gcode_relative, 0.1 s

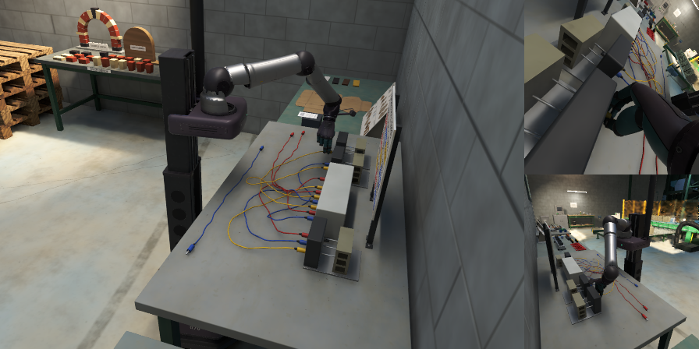R 517 284 50, 0 0 -100, -15 -99 0, 8, tips 15 34 124, 24 58 125, 6 55 126, -10 43 56, -22 42 51. Base. Camera 379 -1368 855, -9 86 -51, 99 13 5

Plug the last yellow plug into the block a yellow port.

G91 G1 X0.9 Y0.0 Z0.9 A0.0 B0.0 C0.0 S0.2
M100 (thumb) -0.3 2.1 -0.4
M100 (index) -0.4 -0.9 -0.1
